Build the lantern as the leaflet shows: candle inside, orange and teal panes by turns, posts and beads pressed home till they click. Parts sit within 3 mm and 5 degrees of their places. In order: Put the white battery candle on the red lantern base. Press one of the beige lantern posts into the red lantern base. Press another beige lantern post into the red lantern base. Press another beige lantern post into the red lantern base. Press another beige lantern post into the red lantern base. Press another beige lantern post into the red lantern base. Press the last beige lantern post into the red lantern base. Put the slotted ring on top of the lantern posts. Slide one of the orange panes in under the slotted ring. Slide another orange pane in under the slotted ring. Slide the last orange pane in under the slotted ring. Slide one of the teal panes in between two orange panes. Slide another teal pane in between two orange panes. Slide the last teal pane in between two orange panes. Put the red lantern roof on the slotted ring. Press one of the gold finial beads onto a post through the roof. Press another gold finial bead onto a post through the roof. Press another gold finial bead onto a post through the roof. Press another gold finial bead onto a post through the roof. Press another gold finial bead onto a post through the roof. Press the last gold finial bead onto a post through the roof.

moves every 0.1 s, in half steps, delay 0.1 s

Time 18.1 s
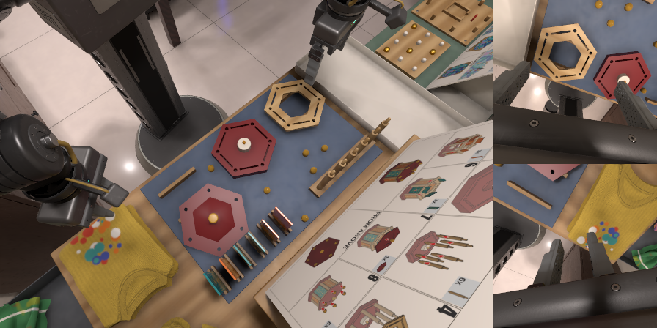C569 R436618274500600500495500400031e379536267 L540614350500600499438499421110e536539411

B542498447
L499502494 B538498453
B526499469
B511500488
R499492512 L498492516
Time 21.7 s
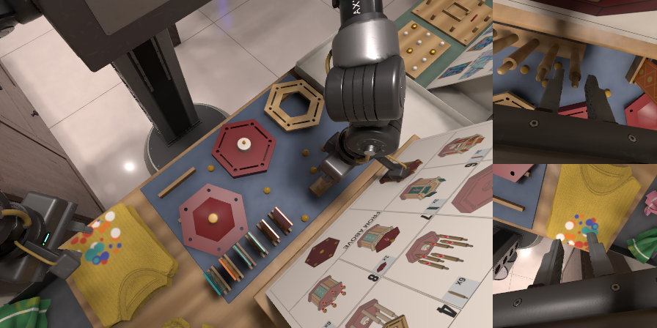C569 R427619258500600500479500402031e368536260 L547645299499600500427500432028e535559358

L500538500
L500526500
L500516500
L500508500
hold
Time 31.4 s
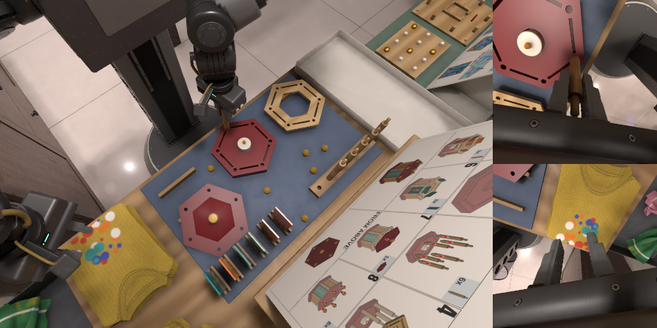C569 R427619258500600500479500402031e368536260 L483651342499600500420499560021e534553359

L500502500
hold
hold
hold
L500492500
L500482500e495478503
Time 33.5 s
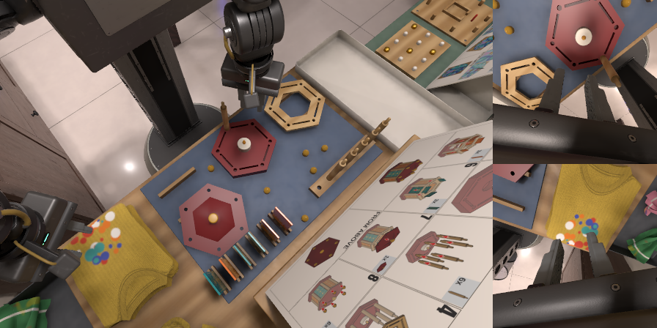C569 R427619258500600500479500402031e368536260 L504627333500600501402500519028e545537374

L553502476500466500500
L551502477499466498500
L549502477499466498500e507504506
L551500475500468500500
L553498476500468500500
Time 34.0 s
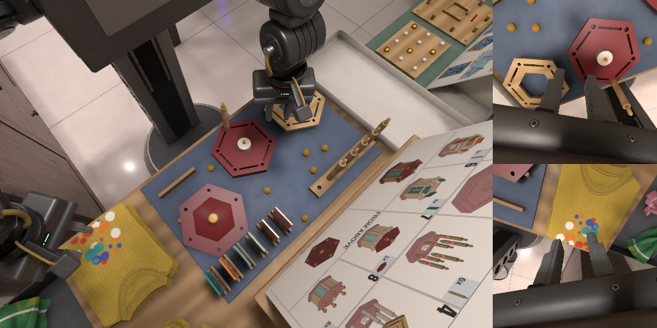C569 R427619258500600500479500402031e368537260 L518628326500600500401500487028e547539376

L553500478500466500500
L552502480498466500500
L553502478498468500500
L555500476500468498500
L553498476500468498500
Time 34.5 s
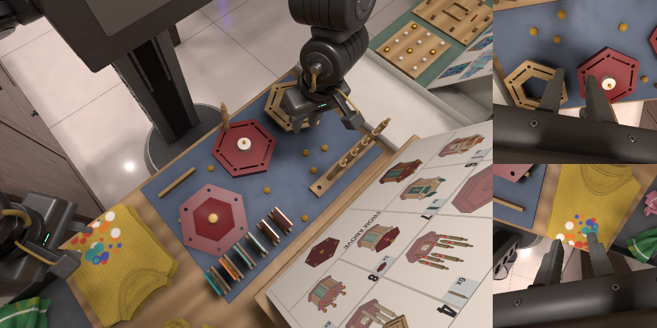C569 R427619258500600500479500402031e368537260 L532628320499600500410499457028e549542376

L551498475500466500500e494504490
L549500475500466500500
L550502471498470500500
L553508461499480498500
L552516455
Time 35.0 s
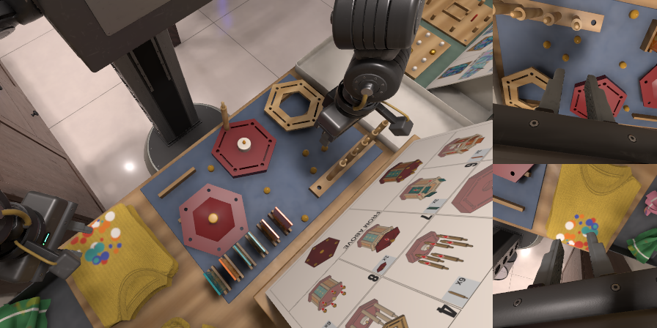C569 R427619258500600500479500402031e368536260 L545628314499600500425499434028e547544374

L540530460
L525546471
L512560486
L504564499
L501562504
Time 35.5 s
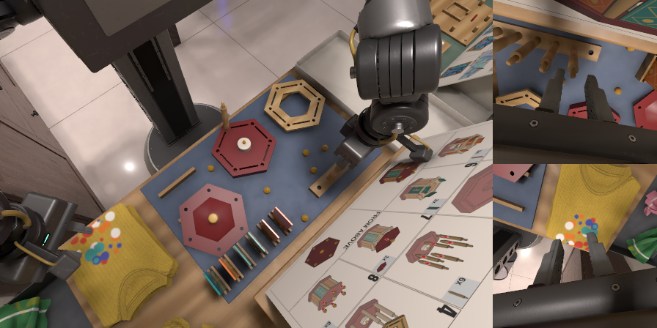C569 R427619257500600500479500402031e368536260 L554640305500600500427500432028e542556364

L500554502e506530499
L500544500
L498532500
L500520500
L500514500
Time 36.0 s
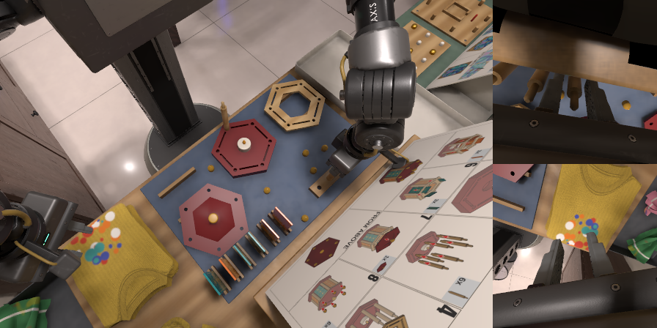C569 R427619257500600500479500402031e368537261 L554652306500600500427500432028e543563364

hold
hold
hold
hold
L501500502500500500472
hold
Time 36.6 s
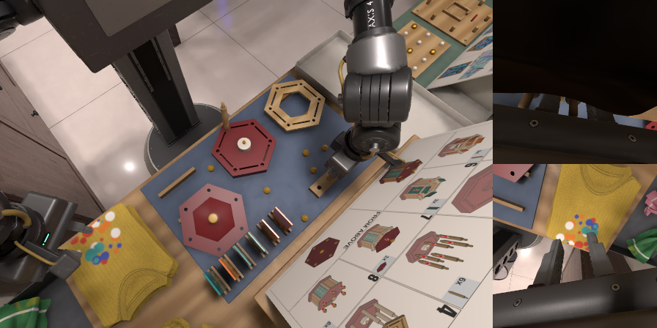C569 R427619258500600500479500402031e368537261 L554653306500600500427500432028e543563363

L500500500
hold
hold
hold
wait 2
L500492500
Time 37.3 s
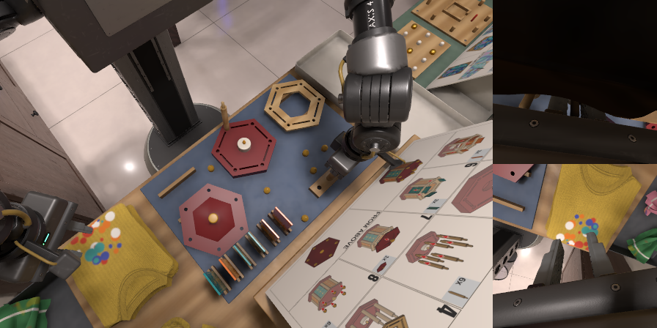C569 R427619258500600500479500402031e368537261 L554653306500600500427500432015e543563363

L500482500
L500466502
L500456502
L495444503
L484442506
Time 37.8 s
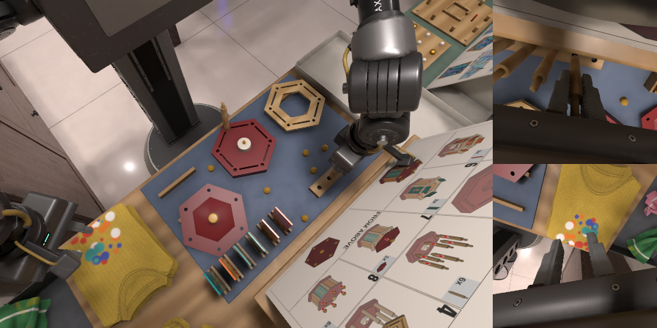C569 R427619258500600500479500402031e368537261 L554644306500600500427500432015e543557365

L465450510e503456513
L445466514
L437478516501508502500
L436488518500516502500
L440494517500524500500
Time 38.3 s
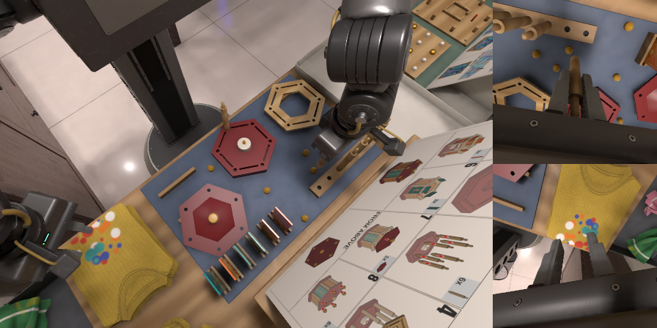C569 R427619258500600500479500402031e368536260 L542635309500600500424500435015e544550368

L445500516502530500500
L448500512502532500500
L448500512500534502500e492486498
L448500512500534502500
L448500512500534500500
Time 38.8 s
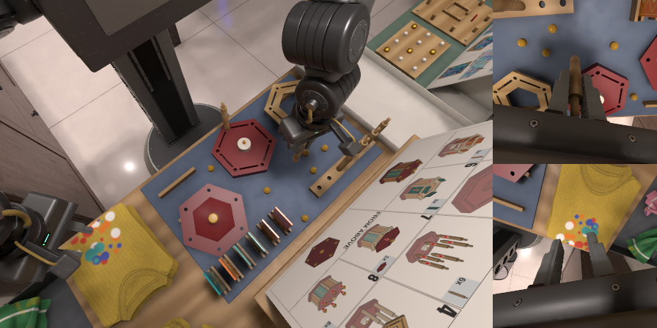C569 R427619257500600500479500402031e368536260 L526635313500600500408500462015e543546368

L445500514500532500500
L445500514500532500500
L445498514500534500500
L445498516502534500500
L445498516501532502500
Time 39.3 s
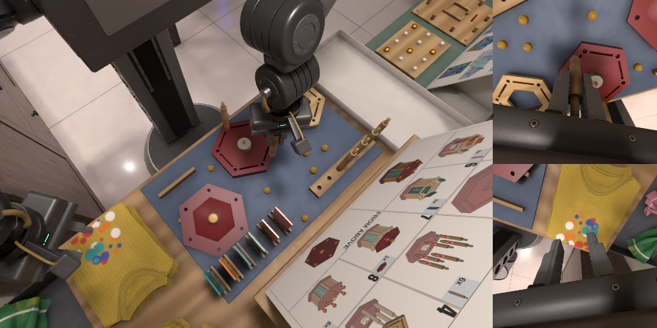C569 R427619258500600500479500402031e368536260 L511635316500600500400500492015e540544366

L445500514500532502500e478488489
L446500512500532500500
L448498512500532500500
L447498514500534500500
L447500514500534500500
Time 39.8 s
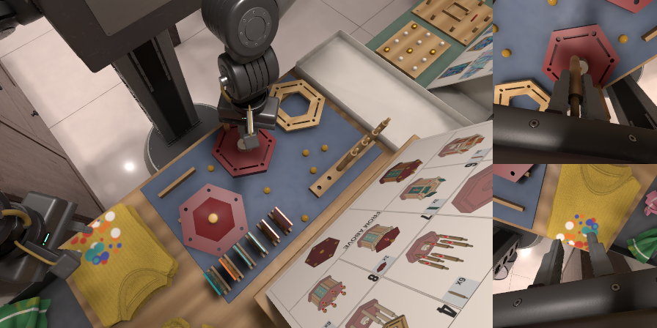C569 R427619258500600500479500402031e368537260 L496635320500600500403500522015e534541363

L445502514500532500500
L445502514500532502500
L445500514501534502500
L448500512500532500500
L456508510500528500500
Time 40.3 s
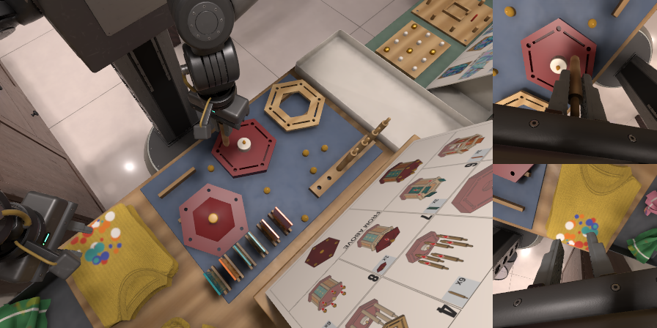C569 R427619258500600500479500402031e368537260 L482635323500600500414500551015e526540358

L467518509500522500500
L482530506500514500500
L491538502e491520486
L498536500
L500530500
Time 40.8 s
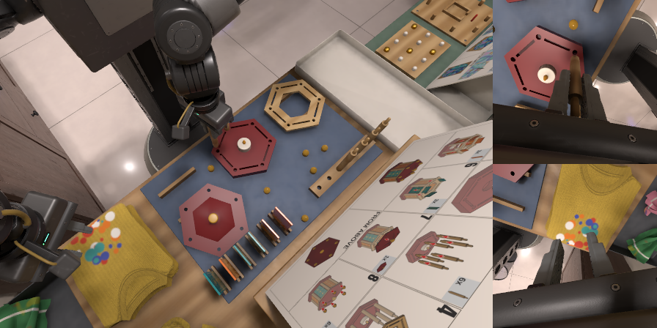C569 R427619257500600500479500402031e368536260 L477643324500600500420500560015e523545354

L502522500
L501512502
L501506502
hold
hold
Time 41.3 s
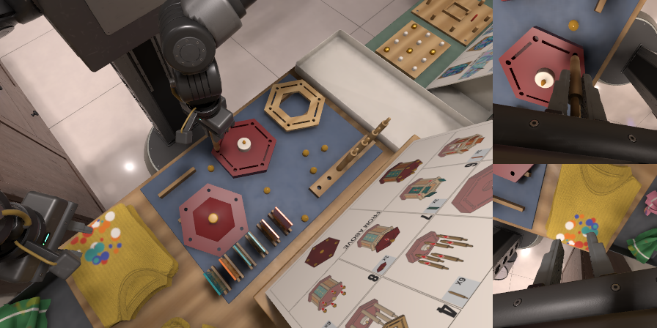C569 R427619258500600500479500402031e368536260 L477646324500600500420500560015e523548353

hold
L500500500
L498502500
L498508500
L500512500
L500512500
L500512500
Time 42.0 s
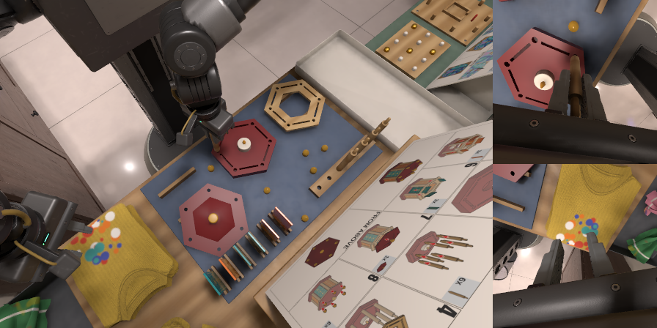C569 R427619258500600500479500402031e368536260 L477648324500600500420500560015e523549353

L500510500
L500510500
L500510500
L500510500
L500508500
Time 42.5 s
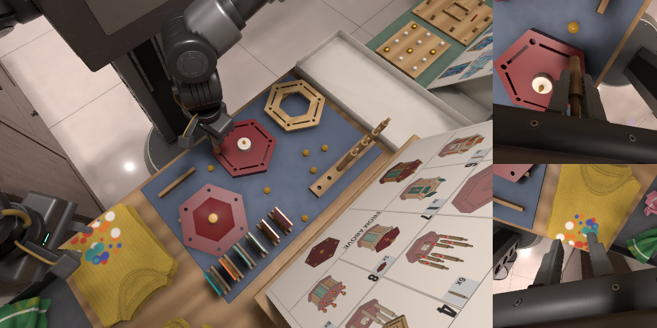C569 R427619258500600500479500402031e368536260 L477651324500600500420500560015e523552352

L500508500
L500510500
L500512500
L500514500
L500516500
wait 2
L500512500
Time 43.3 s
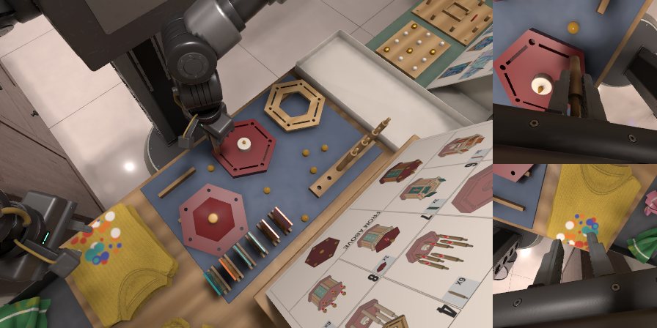C569 R427619258500600500479500402031e368536260 L477651324500600500420500560015e523552352

L500508500
L500504500
L500502500
L500498500
L500496500
hold
L500494500
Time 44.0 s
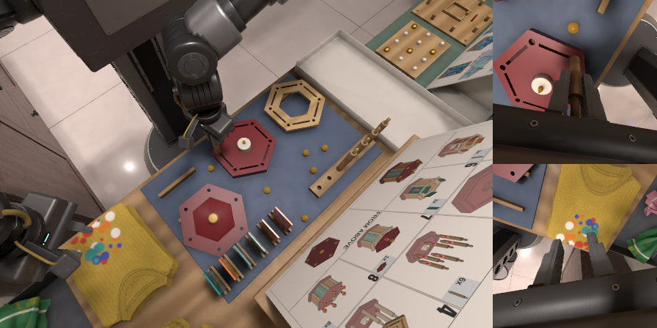C569 R427619257500600500479500402031e368536260 L477651324500600500420500560015e523552352

hold
hold
hold
L500500500
L500502500500500498515
L500502500500500498513
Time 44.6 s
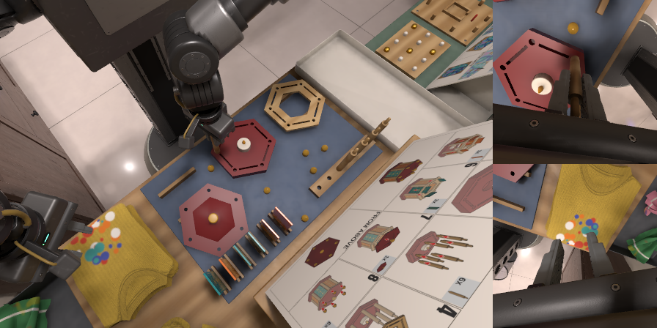C569 R427619257500600500479500402031e368536260 L477651324499600500420499560015e523552352

hold
hold
hold
hold
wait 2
L501492502
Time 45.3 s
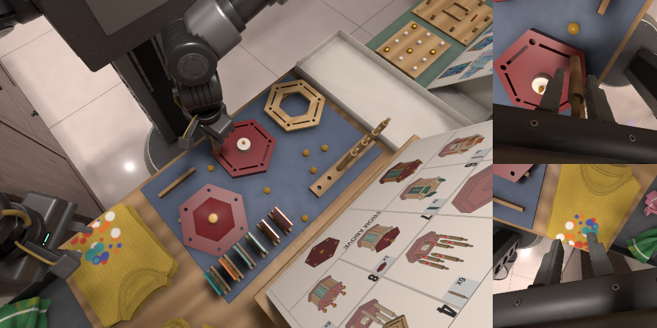C569 R427619258500600500479500402031e368536260 L477651324500600500420500560028e523552352

L501482502
L502466500
L502452500e499460512
L501440502
L501430502
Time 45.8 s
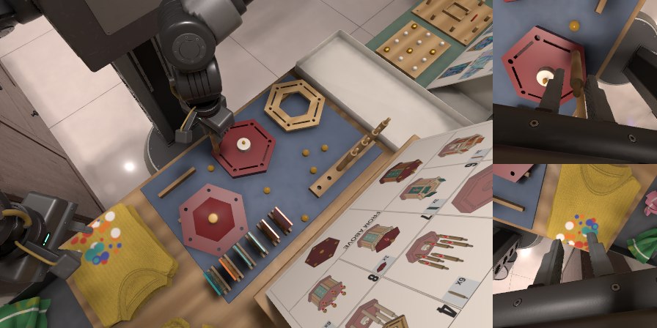C569 R427619258500600500479500402031e368536260 L477641324500600500420500560028e523544355

L508430502500498500500
L515438499500496500500
L532460497500484500500
L548480497502472500500
L558494498502468500500e533496524
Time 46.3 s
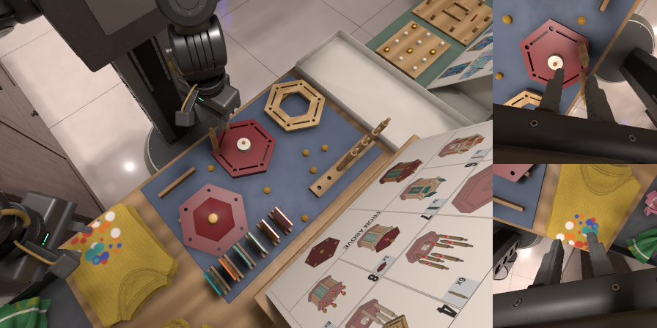C569 R427619258500600500479500402031e368536260 L484628324500600500414500551028e528536361

L563498497500468500500
L564498497500466500500
L564498499500466500500
L564500499500466500500
L564502499500466500500
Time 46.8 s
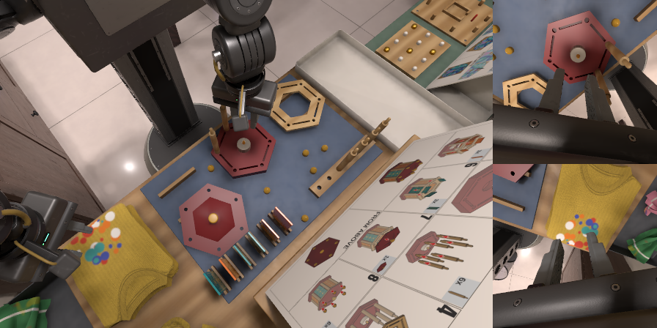C569 R427619258500600500479500402031e368536260 L501627323499600500402499522028e538537368

L564502499500466498500
L564500497500466498500
L563500497500468500500
L563500497500468500500e523502522
L564500497498466500500
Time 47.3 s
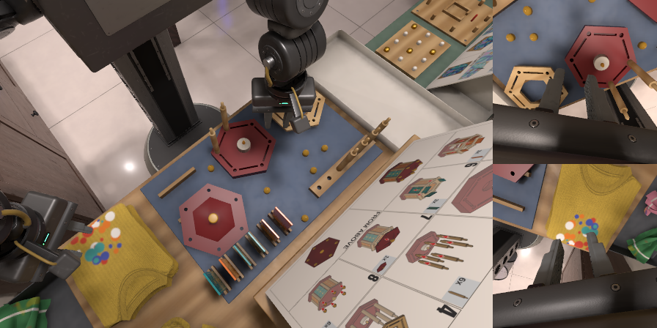C569 R427619258500600500479500402031e368536260 L518628323499600501400499491028e545539374

L563498497498466500500
L563500497500466500500
L563500497500468498500
L563500497500468498500
L563500495500466500500
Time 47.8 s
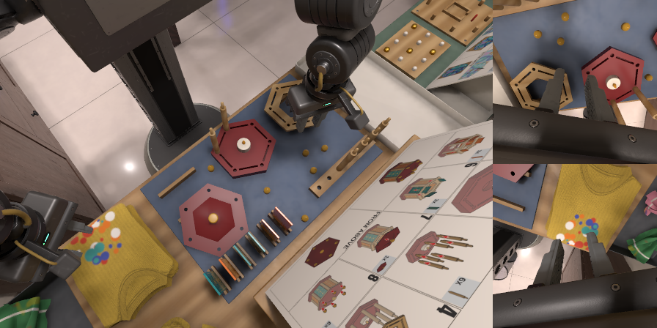C569 R427619258500600500479500402031e368536260 L535628322500600500408500460028e550541378

L563502495500466500500
L563502497500466500500
L561502494500468498500
L562502488500470498500
L560504473498480500500e487508478
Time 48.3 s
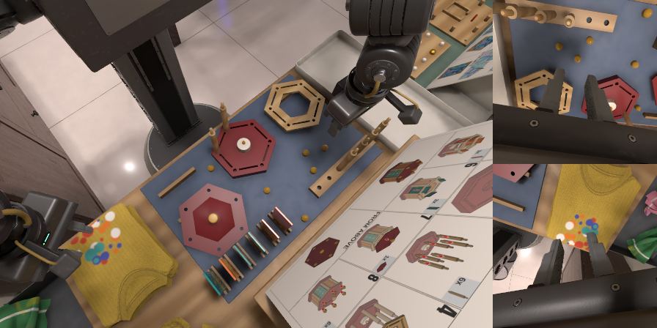C569 R427619258500600500479500402031e368536260 L552628320500600500425500434028e552544379

L553510461498492500500
L538526462
L525546471
L513562487
L504568499
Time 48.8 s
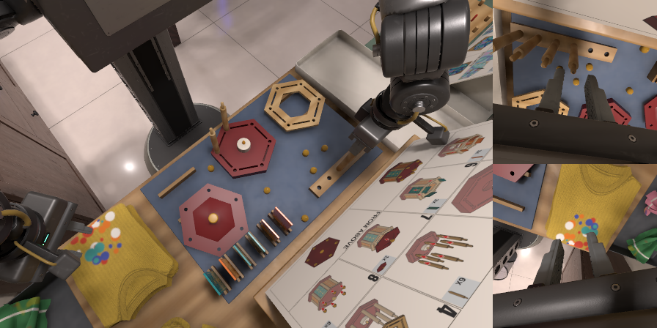C569 R427619257500600500479500402031e368536260 L561637312499600500427500432028e548552371

L500562502
L500550502
L500542500
L500534500
L500524500
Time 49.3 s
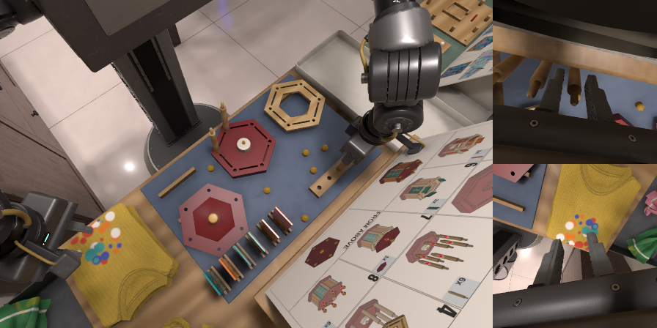C569 R427619258500600500479500402031e368536260 L561650312500600500427500432028e549560370

L500514500
hold
hold
hold
L500500500500500500472
hold
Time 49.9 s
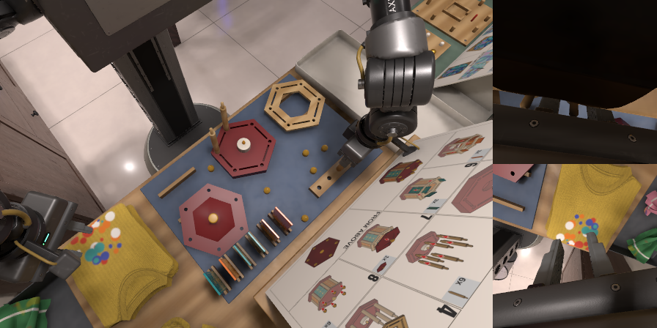C569 R427619258500600500479500402031e368536260 L561652312500600500427500432028e549563370

hold
hold
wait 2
L500492500
L500482502
L500466502e497470503
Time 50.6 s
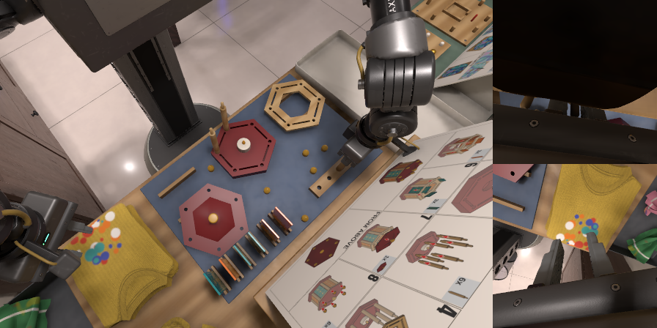C569 R427619258500600500479500402031e368536260 L561651312500600500427500432015e549561370

L500452502
L492440500
L480440497
L460452496
L439470498502502500500
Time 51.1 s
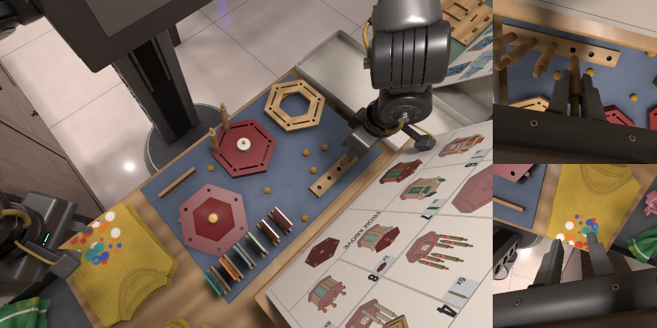C569 R427619258500600500479500402031e368537261 L558638312500600499427499432015e548551371

L432484500502510500500
L432494500500520500500
L436498501500528500500
L440498500500532502500
L442500500500534502500
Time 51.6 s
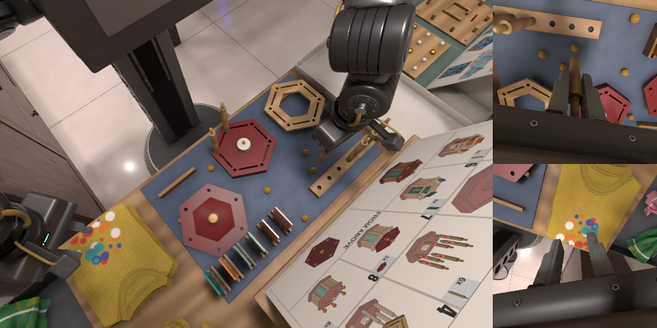C569 R427619258500600500479500402031e368537261 L543635312500600500419500442015e547549371

L442500500500534500500e484484490
L443500499500534500500
L443500499500534500500
L441500498500534500500
L443498499500534500500
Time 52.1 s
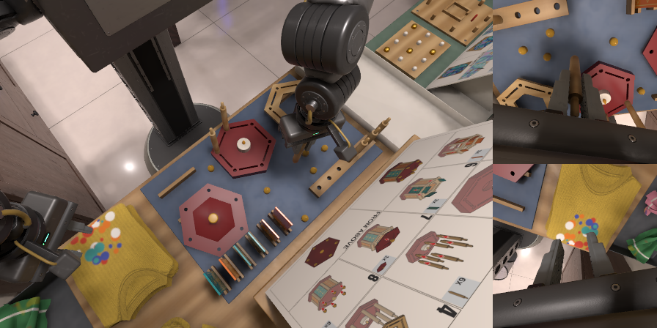C569 R427619258500600500479500402031e368537260 L525635311500600500404500474015e541545367

L445498499501534502500
L444498501501534502500
L443498499500534500500
L443500497500534500500
L443500497500534500500
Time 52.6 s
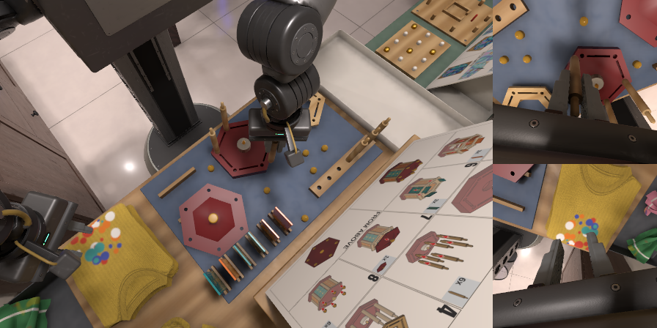C569 R427619258500600500479500402031e368536260 L510635311500600500400500505015e535544362

L443500499500534500500e467486482
L442500500500534500500
L445502499500534500500
L451506500500532500500
L459514500500526502500
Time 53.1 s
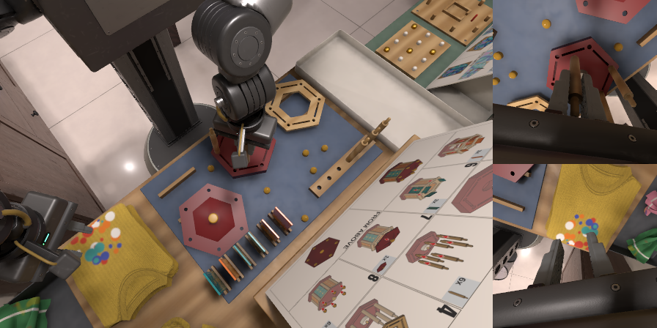C569 R427619258500600500479500402031e368536260 L495635310500600500407500536015e526542357

L473528500500516502500
L488538499
L496538499
L500532500
L500522500
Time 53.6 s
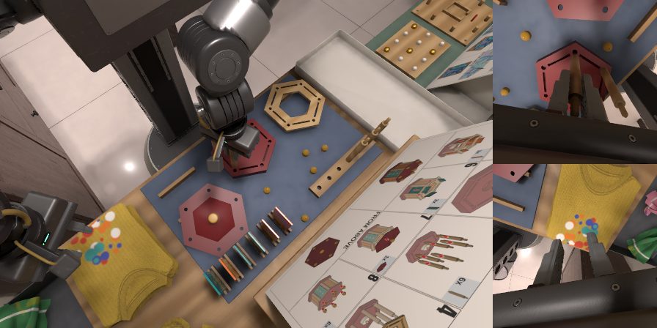C569 R427619257500600500479500402031e368536260 L490643310499600501411499545015e524548354

L500514500
hold
L500502502
hold
hold
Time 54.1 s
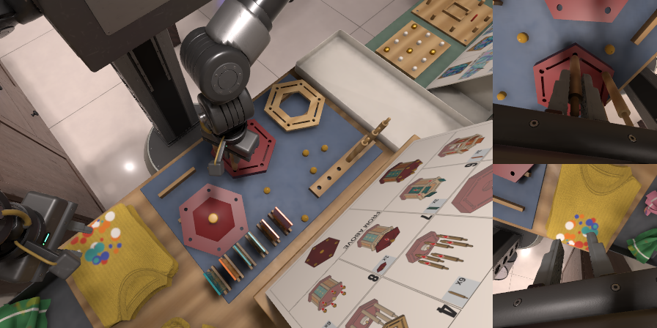C569 R427619258500600500479500402031e368536260 L490646310499600500411499545015e525549354

L500502498
L499504498
L498506500
L500508500
L500510500
L500508500
